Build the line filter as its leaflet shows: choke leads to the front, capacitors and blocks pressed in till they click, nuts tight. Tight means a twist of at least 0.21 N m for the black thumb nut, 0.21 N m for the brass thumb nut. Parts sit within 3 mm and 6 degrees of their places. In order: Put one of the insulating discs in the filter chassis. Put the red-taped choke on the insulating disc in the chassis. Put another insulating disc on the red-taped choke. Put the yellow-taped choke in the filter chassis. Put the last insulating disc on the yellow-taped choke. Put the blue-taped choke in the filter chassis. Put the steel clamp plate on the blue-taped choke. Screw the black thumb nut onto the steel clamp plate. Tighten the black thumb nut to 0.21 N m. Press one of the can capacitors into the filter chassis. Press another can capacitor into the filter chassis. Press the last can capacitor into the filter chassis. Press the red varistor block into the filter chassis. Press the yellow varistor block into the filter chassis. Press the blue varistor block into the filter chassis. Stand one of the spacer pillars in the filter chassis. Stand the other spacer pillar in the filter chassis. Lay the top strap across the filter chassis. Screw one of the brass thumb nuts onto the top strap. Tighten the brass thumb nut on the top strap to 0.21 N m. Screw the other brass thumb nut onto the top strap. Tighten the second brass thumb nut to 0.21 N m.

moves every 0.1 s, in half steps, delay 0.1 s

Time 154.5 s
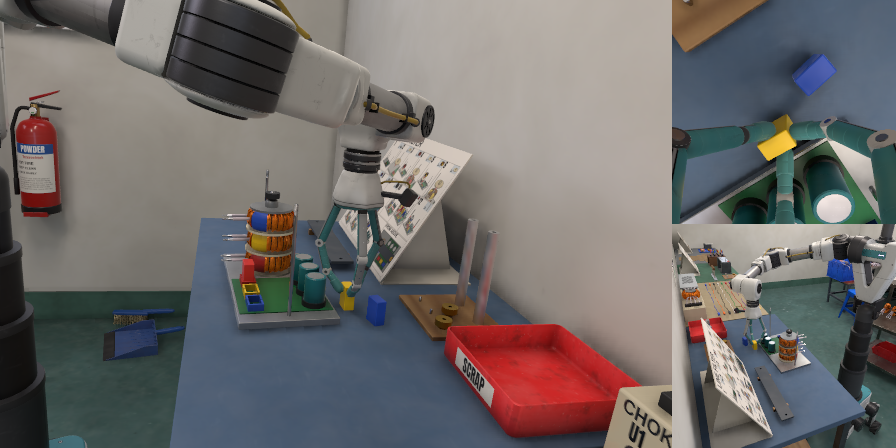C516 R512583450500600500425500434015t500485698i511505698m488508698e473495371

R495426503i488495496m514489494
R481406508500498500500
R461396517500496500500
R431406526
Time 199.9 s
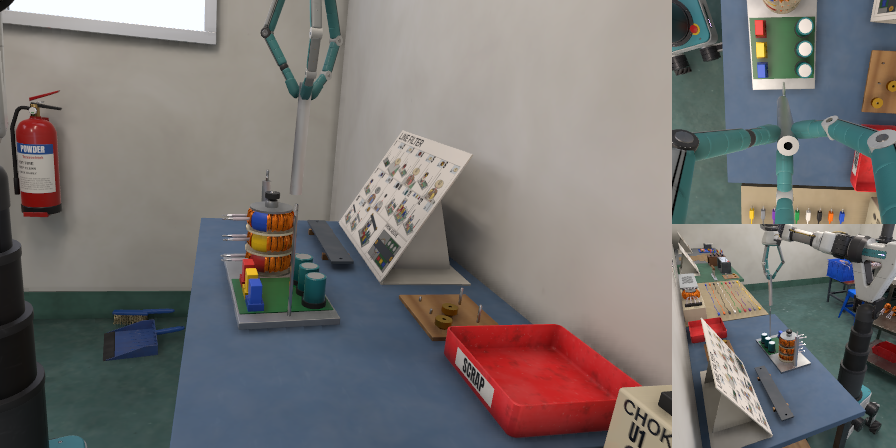C516 R488504433500600499596500473011t500491698i512507699m490506698e464459352

hold
hold
hold
hold
R499498503
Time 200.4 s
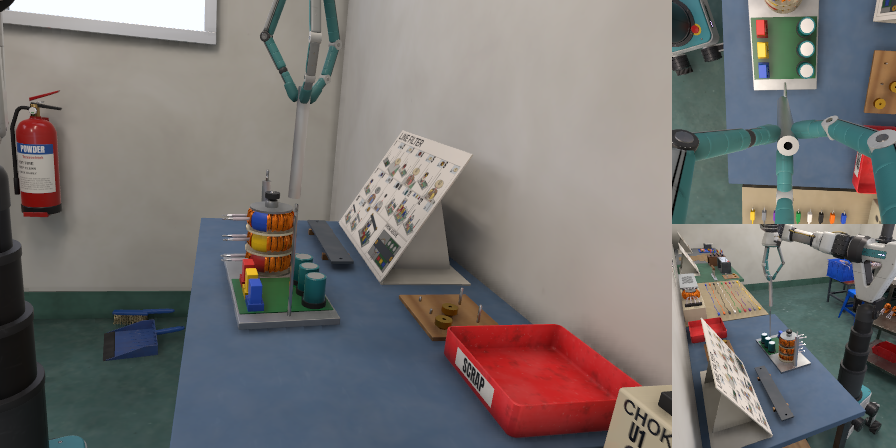C516 R488505433500600499596500473011t500491698i512507699m490506698e464460352

Rt501517494i473485487m524488489
hold
hold
hold
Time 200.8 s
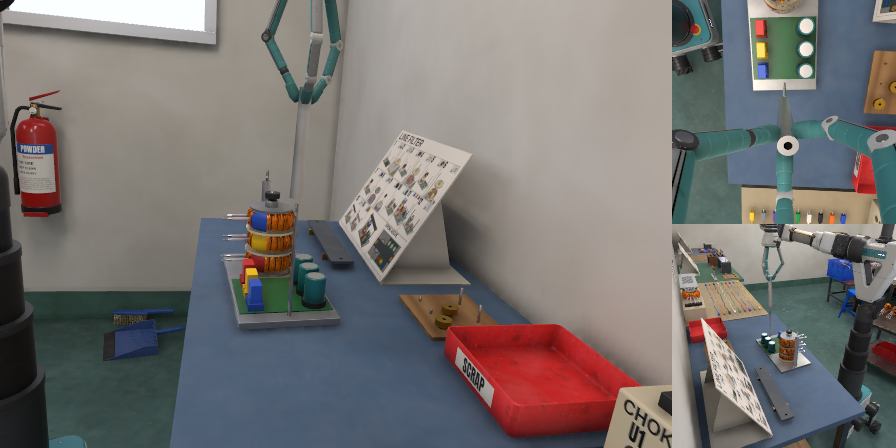C516 R488505433500600499596500473011t500491698i512507699m490506698e464460353

hold
R498500504
R501502504
R499506503
R498508501
R497508499
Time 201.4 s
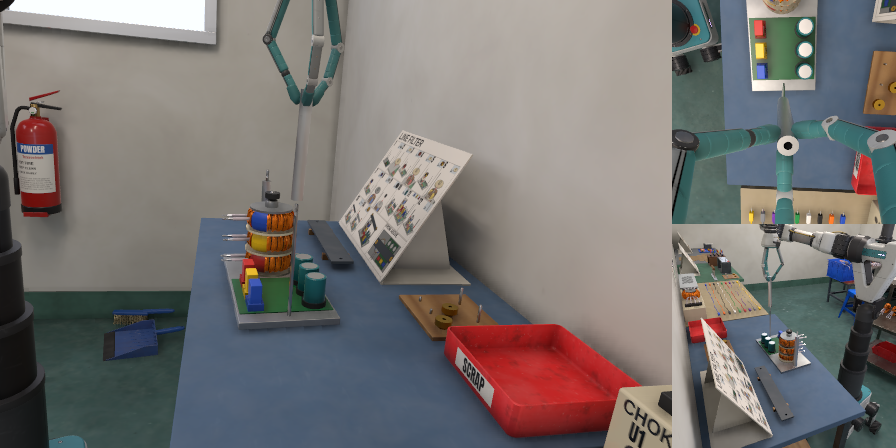C516 R489506433500600499596500473011t500491698i512507699m490506698e464460353

R497508499t501517494i472485486m525489489
R497508499
R497510499
R497510499
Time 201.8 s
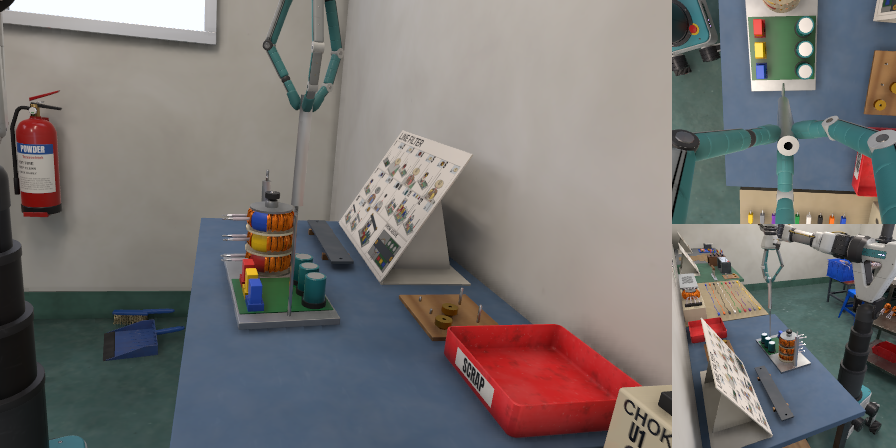C516 R489508433500600499596500473011t500491698i512507699m490507699e464461352

R496508501
R497508502
R497508502t501516494
R497510502
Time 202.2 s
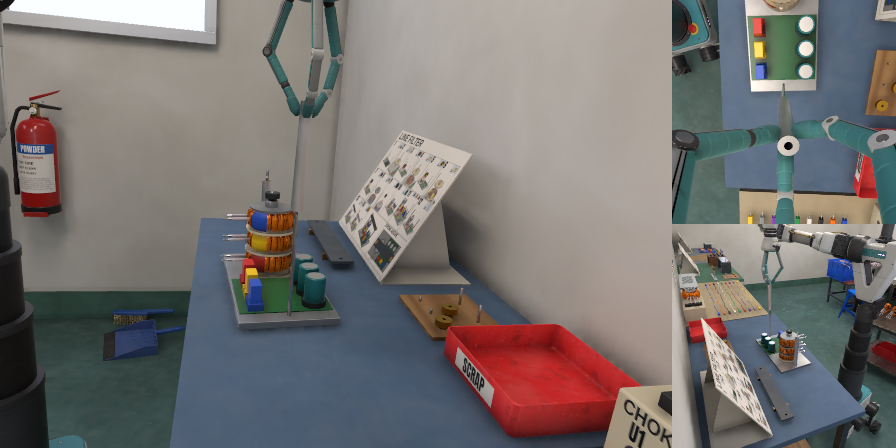C516 R489510433500600499596500473011t500491698i512507699m490507699e464461352

R496508501
R496506501
hold
Rt501516495i471485486m524488490
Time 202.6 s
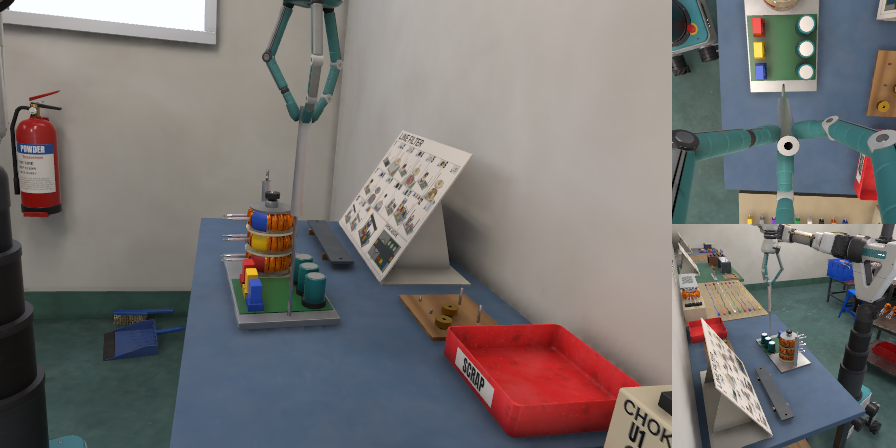C516 R489512433500600499596500473011t500491698i512507699m490507698e464462351

Rt501516495
Rt501516495
Rt501516494
R496508501t501516494
R496524501t501516494
R496548501t501516494
R494576499t501515495i471485486
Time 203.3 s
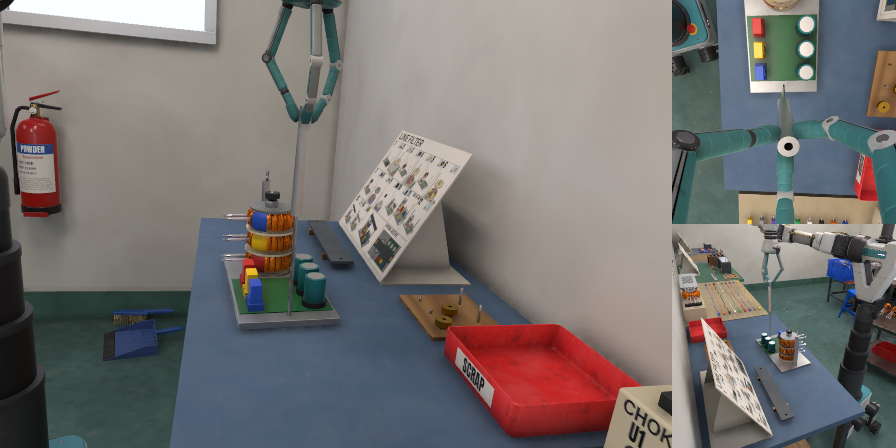C516 R488512433500600500596500473010t500491699i512507699m490507699e464462351

R496600498t501515495i472483486m524491490
R495618496t501515495i473481486m524494491
R495626496t501515495m524495491
R496628498t501514495i473480486m524496492e490532482
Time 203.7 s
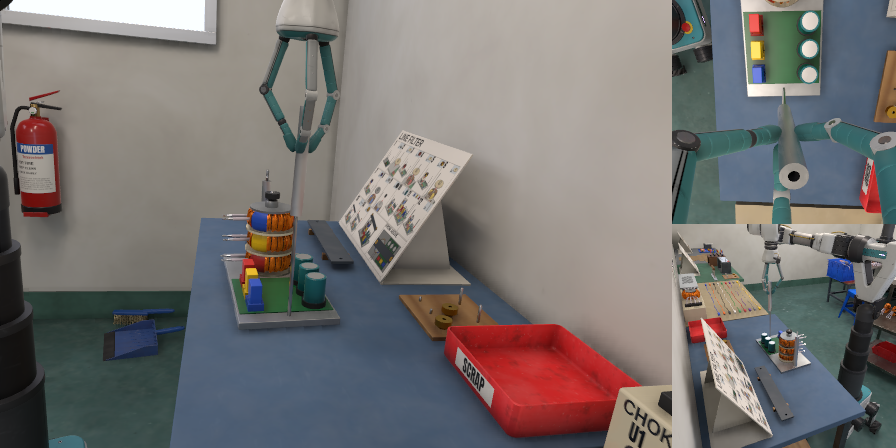C516 R488523433500600499596500473010t500492698i511510699m490503698e463466350

R496620498t501514495e491528487
R498606497t501515495e492522489
R499588496t501515495
R499558498t501515495
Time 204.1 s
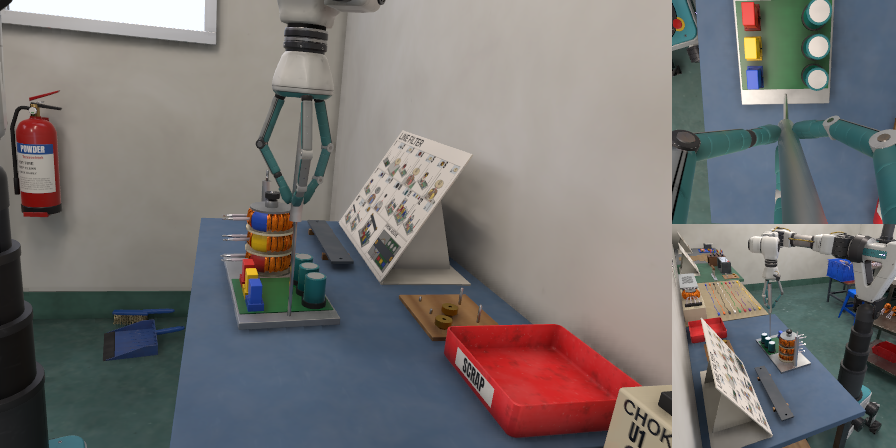C516 R488544432500600499596500473010t500491699i513507699m490506699e462471348

R497534499t501515494
Rt501516494i470485486m522494491
Rt502515494
Rt502515494
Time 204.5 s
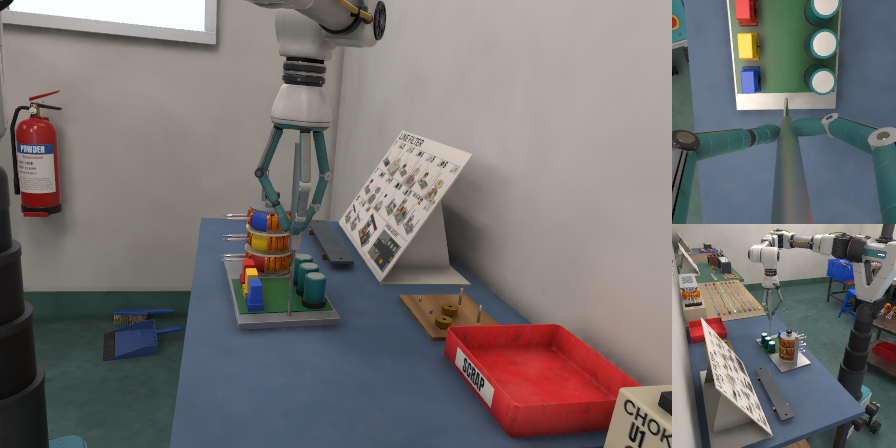C516 R488552432500600499596500473010t500491699i514505699m492506699e462473348

Rt502516494i469486485
Rt502515494
R498500501t502515494
R497514502t502515494
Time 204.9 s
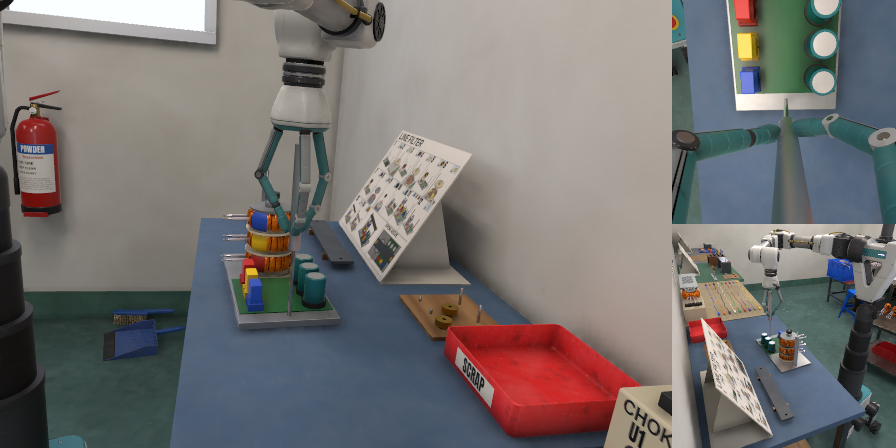C516 R488553432500600499596500473010t500491699i514506699m492506699e462473348

R496532501t502515494
R497558502t502515494
R498576501t502515495m522493491
R499582503t502515495i469486486
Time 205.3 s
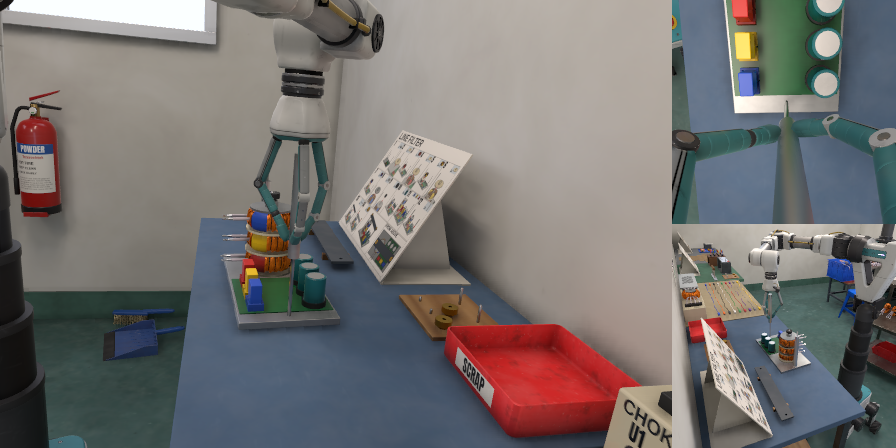C516 R488556432500600499596500473010t500491699i514506699m491506699e462474348

R501578502t502515495
R501564502t502515495
R500546500t502515494
R498526501t502516494m522493491
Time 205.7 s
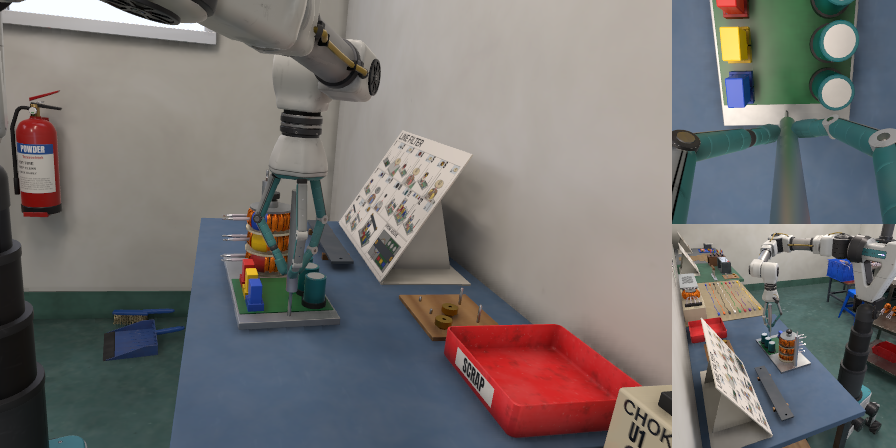C516 R488571432499600499596500473010t500491699i513506699m491506699e463478350

Rt502516494
Rt502515494
Rt502515494
Rt502515494
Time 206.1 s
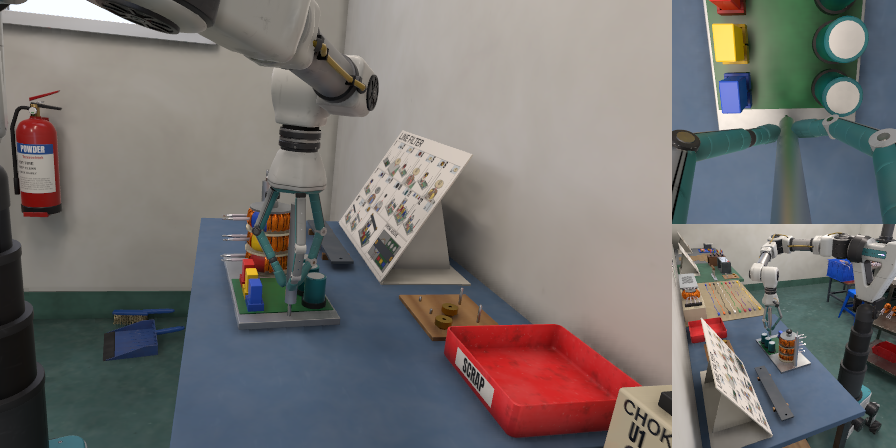C516 R488575432500600499596500473010t500491699i513507699m491506699e464479350

Rt502515495
Rt502515495
R500500500t502515494
Rt502515494m522494491
Rt502515494
Rt502515494
Rt502515494
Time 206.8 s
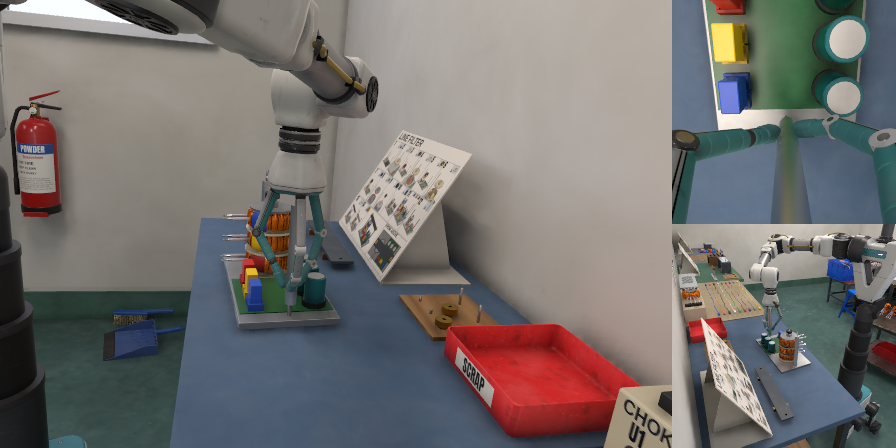C516 R488575432500600499596500473010t500491699i513507699m491506699e464479350

Rt502515494i469487485
Rt502515494
R501498502t501512496i472488488m519496493
R499502503t501508498i479491492m514499496
R498506501t501506498i484493494m510500497
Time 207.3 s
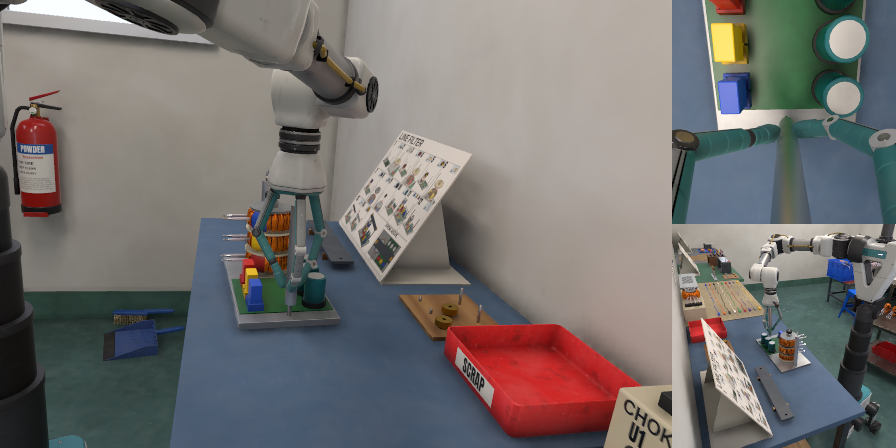C516 R488575432500600499596500473011t500490699i513507699m491506699e464479350

R498508501t501505499i488495496m507500498
R498508501t500504499i491497497m505500498e501496502
R498506501t500503499i492497498m503500499
Rt500502499i494498499m502500499
